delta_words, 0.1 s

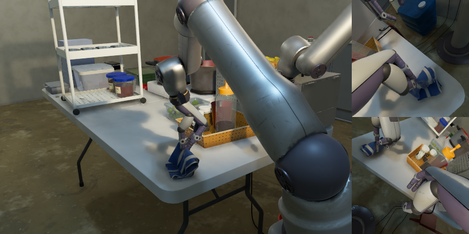R 278 346 899, 12 98 -18, -57 21 79, 44, tips 16 21 137, 25 81 138, 5 81 137, -15 82 134. L 27 403 892, -28 95 -11, -89 -30 -35, 0, tips 16 -34 135, 22 -49 136, 5 -50 137, -12 -52 134. Camera 481, -1 32 95, 100 3 0

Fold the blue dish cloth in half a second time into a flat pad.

Rt500500500i500500500m500500500r500500500 L right 2 down 3 away 1t503478493i499512494m500505497r500500500
